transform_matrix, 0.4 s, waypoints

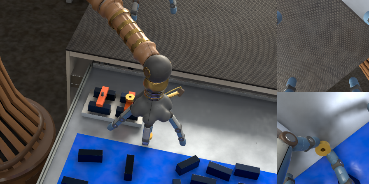R 835 -283 29, 0 0 -100, 14 -99 0, 24, tips 0 -22 177, 116 0 177, 0 22 177, -124 0 174. L 671 94 276, 0 0 -100, 0 -100 0, 195, tips 0 110 179, 110 0 179, 0 -110 179, -110 0 179. Camera 1051 -1281 1147, -19 71 -68, 94 33 8
right matrix: 0.990 0.142 -0.003 0.835 0.142 -0.990 0.000 -0.283 -0.003 0.000 -1.000 0.029; gripper: 0.024; thumb: 0.000 -0.022 0.177; index: 0.116 0.000 0.177; middle: 0.000 0.022 0.177; ring: -0.124 0.000 0.174
left matrix: 1.000 0.000 -0.002 0.671 0.000 -1.000 0.000 0.094 -0.002 0.000 -1.000 0.276; gripper: 0.195; thumb: 0.000 0.110 0.179; index: 0.110 0.000 0.179; middle: 0.000 -0.110 0.179; ring: -0.110 0.000 0.179

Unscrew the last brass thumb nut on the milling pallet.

right matrix: 0.990 0.142 -0.003 0.836 0.142 -0.990 0.000 -0.283 -0.003 -0.001 -1.000 0.025; gripper: 0.009; thumb: 0.000 0.005 0.159; middle: -0.001 -0.017 0.148; ring: -0.128 0.000 0.171
left matrix: 1.000 0.001 -0.002 0.671 0.001 -1.000 0.002 0.094 -0.002 -0.002 -1.000 0.276
